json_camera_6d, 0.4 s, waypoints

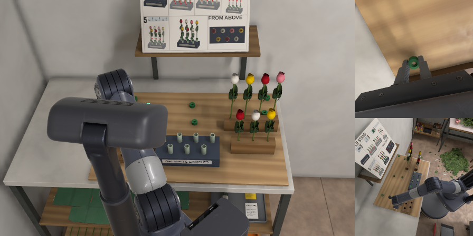R -262 47 1605, 5 69 72, 100 1 -8, 23. Base. Camera 2014, -5 -69 -72
{"arm": {"position": [-0.262, 0.047, 1.605], "rotation": [0.063, -0.721, 0.690, 0.997, 0.008, -0.081], "gripper": 0.023}, "base": [0.000, 0.000, 0.000]}

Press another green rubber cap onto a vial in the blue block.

{"arm": {"position": [-0.234, 0.027, 1.559], "rotation": [0.063, -0.721, 0.690, 0.997, 0.009, -0.082], "gripper": 0.000}, "base": [0.000, 0.000, 0.000]}
